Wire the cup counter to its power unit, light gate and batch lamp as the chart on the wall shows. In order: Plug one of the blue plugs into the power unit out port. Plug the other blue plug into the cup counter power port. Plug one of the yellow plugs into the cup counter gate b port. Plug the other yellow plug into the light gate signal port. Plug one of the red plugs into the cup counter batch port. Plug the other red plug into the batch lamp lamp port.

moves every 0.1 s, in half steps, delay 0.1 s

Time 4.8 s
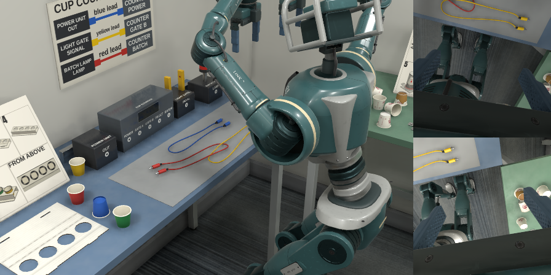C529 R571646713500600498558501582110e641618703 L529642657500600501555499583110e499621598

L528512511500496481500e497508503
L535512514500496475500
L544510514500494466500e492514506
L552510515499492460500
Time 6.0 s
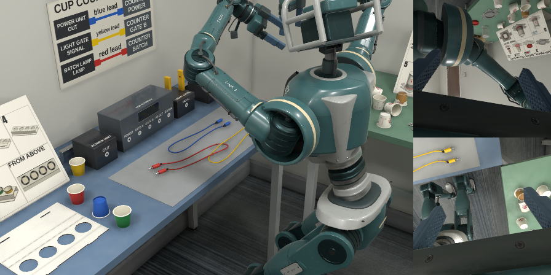C529 R571646713500600498558501582110e641618703 L562638667582557501513479597110e492636603

L510424554452468415500e485552508
L485426565446468415500e485554506
L462436576438470414500e485556506
L443456584430474412500e488558504
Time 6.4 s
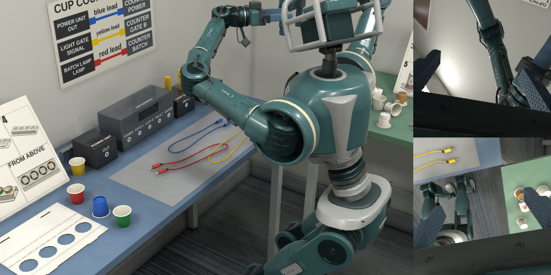C529 R571646713500600498558501582110e641618703 L563619682598493516486523596110e489646604

L430484593424478412500e491560503
L423522599418482416500e492562504
Re503496503 L429560601412486416500e494562500
L438604598407490419500
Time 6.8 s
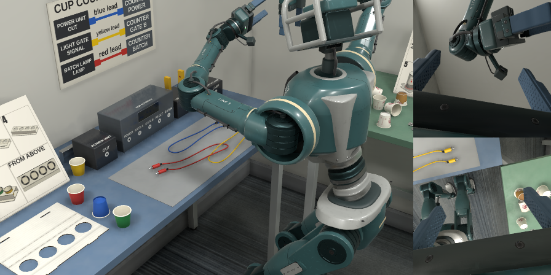C529 R571646713500600498558501582110e641618703 L549616701579457543501572570110e487658605

L450642589401492423500e499566497
L464672577398494426500e500558494
L474688561398492433500
L475682544405488450500
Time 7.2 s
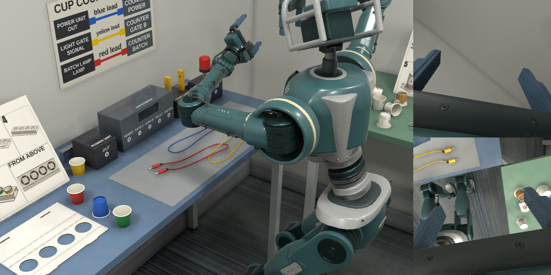C529 R571646713500600498558501582110e641618703 L537651723547469583554584500110e487672605

L465656529415484470500e501510498
L448624517428482489500e498492499
L437596505436482502500e497484501
L433576493441482506500
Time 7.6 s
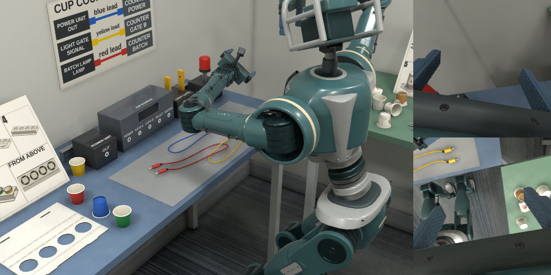C529 R571646713500600498558501582110e641618703 L527684729534516593572559463110e487677605

L434564483445484507500e497476501
L438556471448486506500
L447548464448490504500
L453540457451492503500e501480503
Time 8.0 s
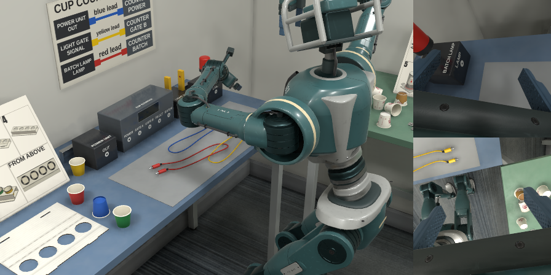C529 R571646713500600498558501582110e641618703 L515697725524549584574546452110e487672605

L463534452455494502500
L468526450458494501500
L473518447462496500500
L479512449465498497500
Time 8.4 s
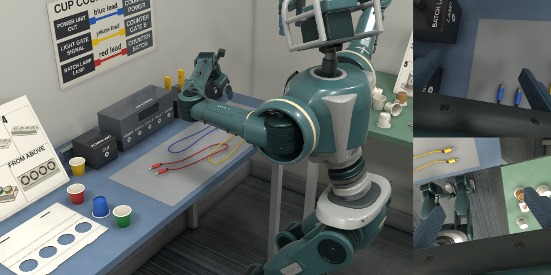C529 R571646713500600498558501582110e641618703 L505705713519578560577527442110e487667605

L482508452468500496500
L487504456472500497500
L490500459475500498500
L491498463478500497500
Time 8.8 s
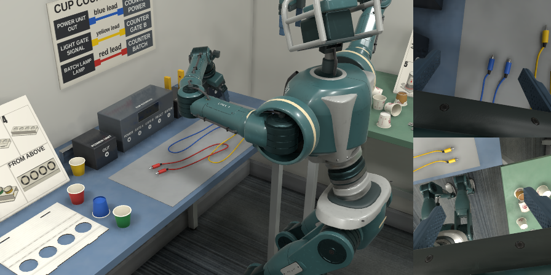C529 R571646713500600498558501582110e641618703 L502707703520588543577513438110e486664605

L494498468482500498500
L497498476486502498500
L497498482490502499500
L497498489492500499500
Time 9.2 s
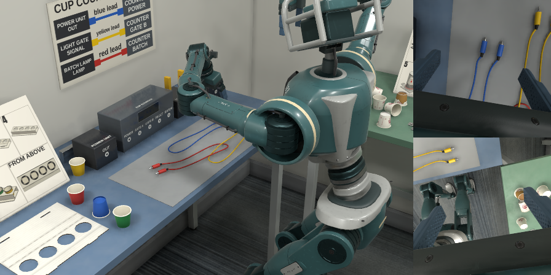C529 R571646713500600498558501582110e641618703 L501706696522593530577502436110e486662605

L500498494
hold
hold
L499506502500500500460
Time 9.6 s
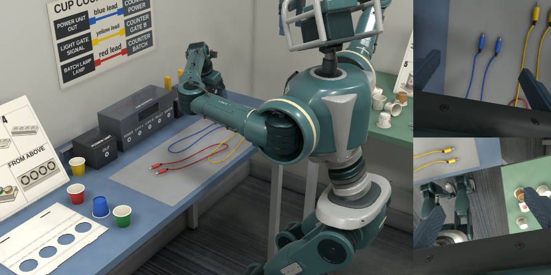C529 R571646713500600498558501582110e641618703 L500706694522594527577500436110e487661605

L501512504500500500460
L503520505500500500460
L504526506500500500460
L506532506500500500460
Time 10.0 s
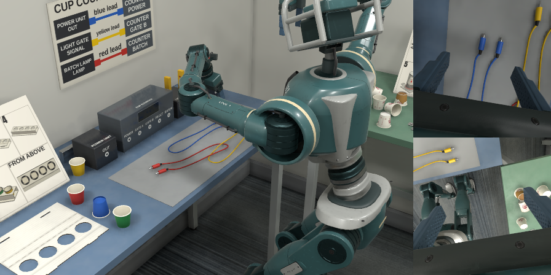C529 R571646713500600498558501582110e641618703 L501709695522594527577500436082e487663606

L510536509499500502460
L510538509499500502460
L510540509500500500468
L507542511500500500500
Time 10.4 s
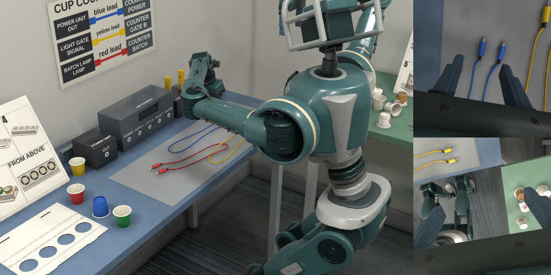C529 R571646713500600498558501582110e641618703 L503717697522594527577500436046e489667607

L507540511
L507532511
L506524508499500502500
L505516504
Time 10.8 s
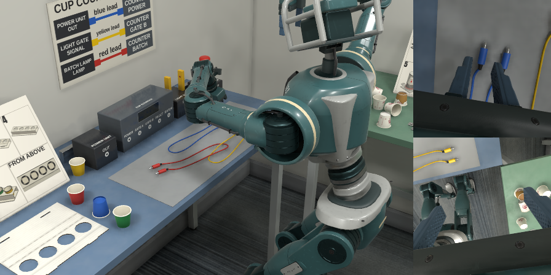C529 R571646713500600498558501582110e641618703 L504725699522594526577500436028e491671610

L503510503
hold
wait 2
L500502500
L501504503
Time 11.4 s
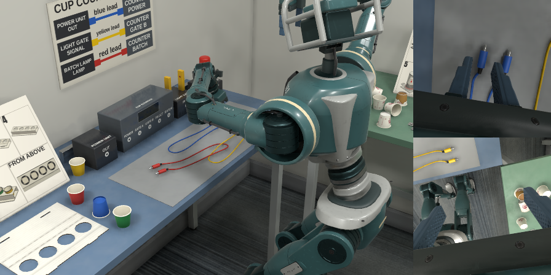C529 R571646713500600498558501582110e641618703 L505727700521594526577500436028e492672611

L501508503
L501512503
L503516503
L503518503
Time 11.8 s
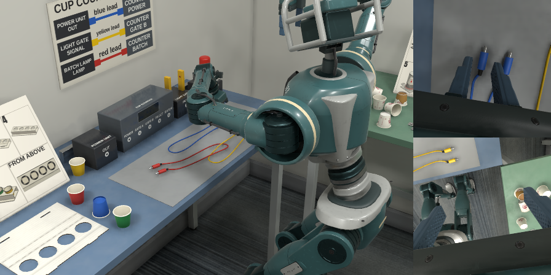C529 R571646713500600498558501582110e641618703 L505728700521594526577500436028e493673611

L504516501
L504512501
L502508501
hold
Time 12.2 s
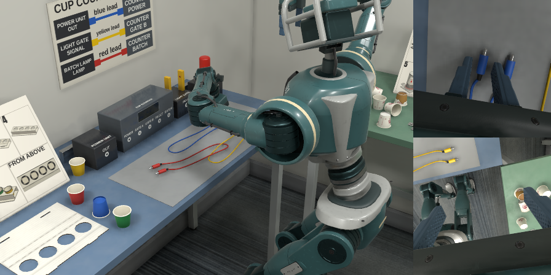C529 R571646713500600498558501582110e641618703 L506732701521594526577500436028e494675612

L500502500
hold
hold
hold
L500500500500500500472
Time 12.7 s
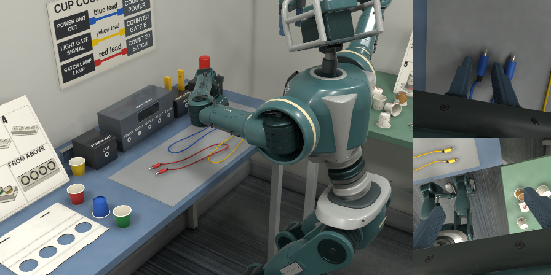C529 R571646713500600498558501582110e641618703 L506732701521594526577500436028e494676612

hold
hold
hold
hold
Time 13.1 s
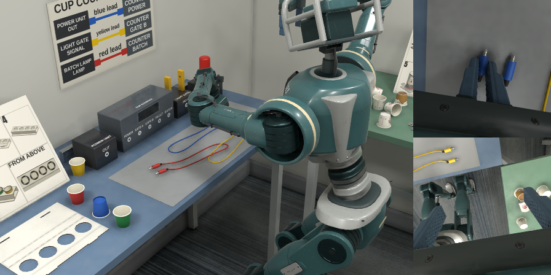C529 R571646713500600498558501582110e641618703 L506732701521594526577500436011e494676612

hold
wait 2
L500490500
L500480500
L500470500500498500500
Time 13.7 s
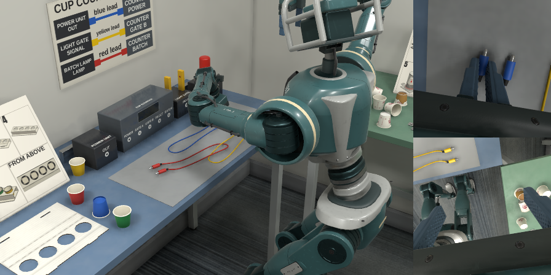C529 R571646713500600498558501582110e641618703 L506731701521594526577500436011e494675612

L498464499500496500500
L490462497500486500500
L484464492500476500500e480474483
L474466483500472500500
